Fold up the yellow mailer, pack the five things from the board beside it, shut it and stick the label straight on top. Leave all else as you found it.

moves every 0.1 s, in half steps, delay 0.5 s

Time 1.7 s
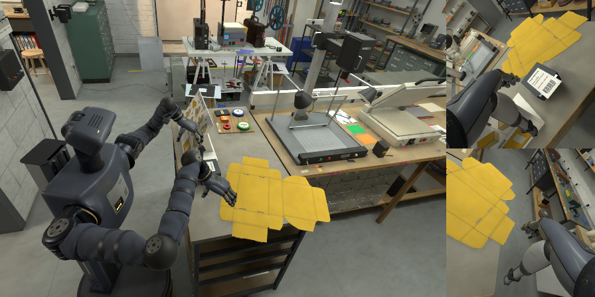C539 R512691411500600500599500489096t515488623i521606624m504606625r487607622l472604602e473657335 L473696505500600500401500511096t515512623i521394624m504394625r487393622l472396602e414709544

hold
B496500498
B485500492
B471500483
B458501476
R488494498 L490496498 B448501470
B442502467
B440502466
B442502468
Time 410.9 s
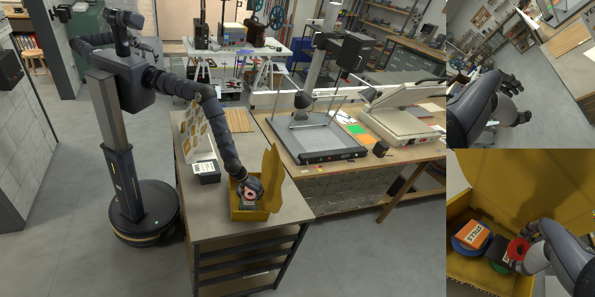C539 R551722444499600500600501505046t515516624i521576626m504578625r487570622l473572609e492620485 L389662679516599506407517467043t515483624i521424625m504424625r487424621l472421610e280634659

R502526502e469534479
R498522500498502500500
R496516498
hold
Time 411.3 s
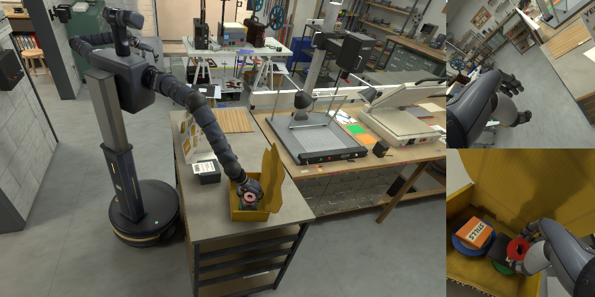C539 R551727444500600501600500505046t515516624i521576626m504578625r487570622l473572609e482626476 L389662679516599506407517467043t515483624i521424625m504424625r487424621l472421610e280634659

hold
hold
hold
hold
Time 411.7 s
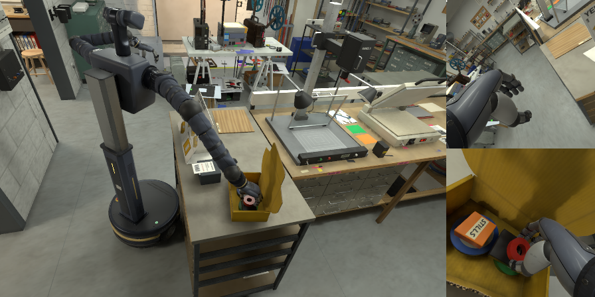C539 R551732444500600500600500504046t515516624i521576626m504578625r487570622l473572609e478632473 L389662679516599506407517467043t515483624i521424625m504424625r487424621l472421610e280633659

R500498500
Re492502496
hold
hold
hold
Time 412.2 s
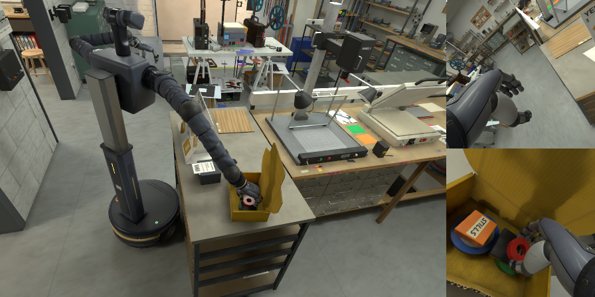C539 R551732444500600500600500504046t515516624i521576626m504578625r487570622l473572609e478632473 L389662679516599506407517467043t515483624i521424625m504424625r487424621l472421610e280633659

hold
R500502500
R500504500
R500502500
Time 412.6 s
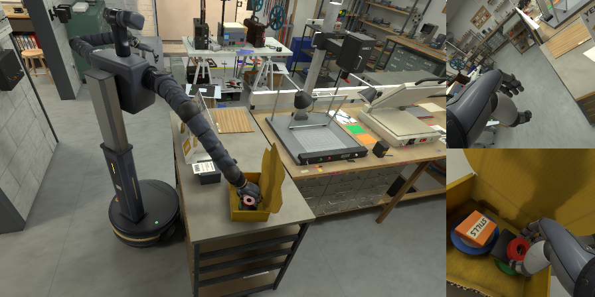C539 R551732444500600500600500505046t515516624i521576626m504578625r487570622l473572609e477632472 L389662679516599506407517467043t515483624i521424625m504424625r487424621l472421610e280634659

Rt501516497i499491498m500493498r501499500
Rt500505500i500497500m500498500r501500500
Rt500499500i500501500m500501500r500501500l500501500
Rt500498500i500502500m500502500r499503500l500503500
Rt500498500i500503500m500503500r499504500l500504500
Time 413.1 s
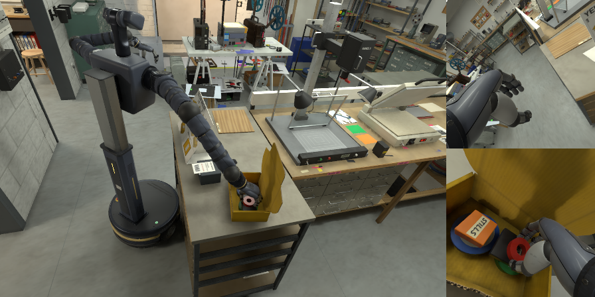C539 R551733444500600500600500505046t515516624i521576626m504578625r487570622l473572609e477633472 L389662679516599506407517467043t515483624i521424625m504424625r487424621l472421610e280634659

Rt500497500i500504500m500504500r500505500l500505500
Rt500490500i500512500m500511500r501515500l500517499
Rm500509500r501515500l500516499
Rr500512499
hold
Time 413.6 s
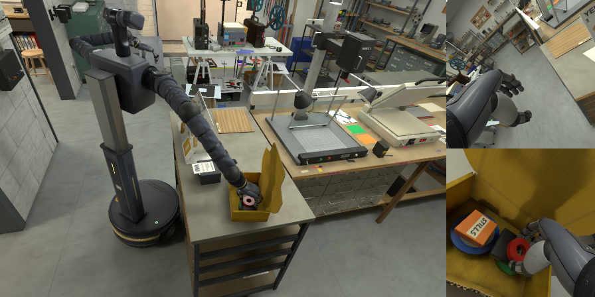C539 R551733444500600500600500505051t515513625i521578626m504580626r487572622l473574609e477633472 L389662679516599506407517467043t515483624i521424625m504424625r487424621l472421610e280634659

hold
hold
R500482500
R500464502
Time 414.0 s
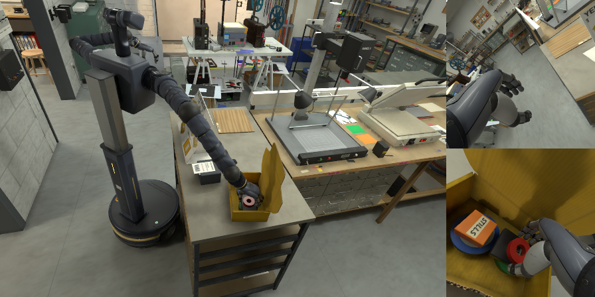C539 R551733444500600500600500505070t515504625i521589626m504590626r488587622l473592608e477633472 L389662679516599506407517467043t515483624i521424625m504424625r487424621l472421610e280634659

R492448506
R486440516i500501500r500499500l499500500
R481448540t500507500i500498500m500498500
R481460564t500503500m500497500r500498500l500499500
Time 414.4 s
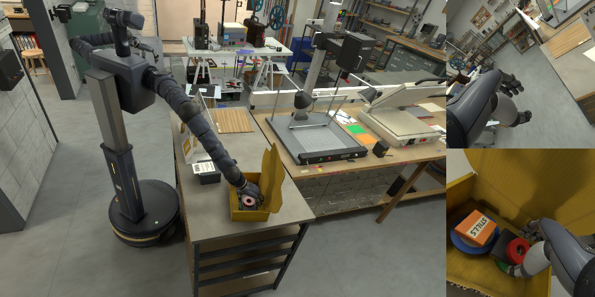C539 R552730444500600500600500505073t515503625i521590626m504590626r487591621l473591608e477631472 L389662679516599506407517467043t515483624i521424625m504424625r487424621l472421610e280634659

R486472580t500509500i500496500r500498500
R488478586t501520499i499489500m500493499r500497500l500499500
R488480592t500502500i500499500m500499500
R488482594t500507499i500494499m500495499r500497500l499501499
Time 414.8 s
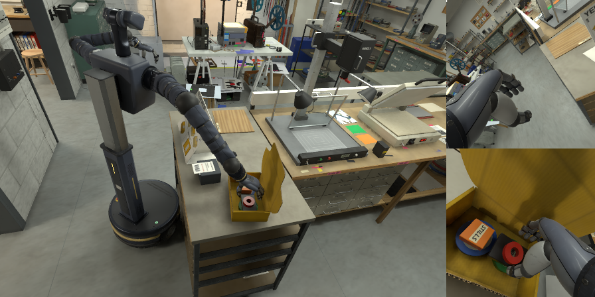C539 R549720448500600499600500504071t515504625i521590626m504590626r487590621l473590609e474618472 L389662679516599506407517467043t515483624i521424625m504424625r487424621l472421610e280634659

R488484592502498500500t500491500i500502500m500500501
R490484592t500496500i500499500m500497500r500496500
R490486592500496500500m500499500l499501499
R492490594500494500500t500501500i500497500m500496500r500496500l499503499
